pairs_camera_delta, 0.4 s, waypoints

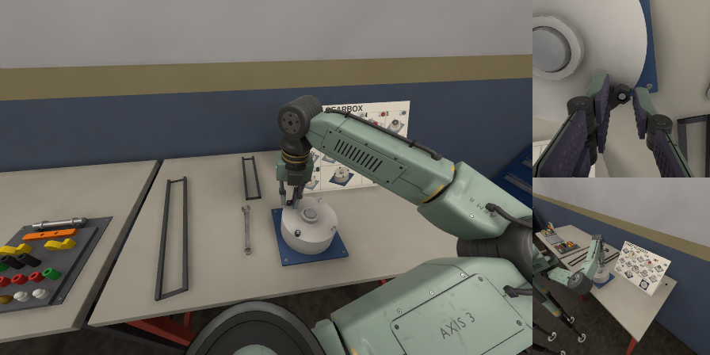R 67 63 519, 0 74 67, -100 -3 4, 21. Base. Head -8 42. Camera 490, 0 -74 -67

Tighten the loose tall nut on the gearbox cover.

position x=-3 y=+1 z=-1 rotation rx=+0.0 ry=-23.8 rz=-21.4 | base forward=+0 left=+0 turn_left=+0.0
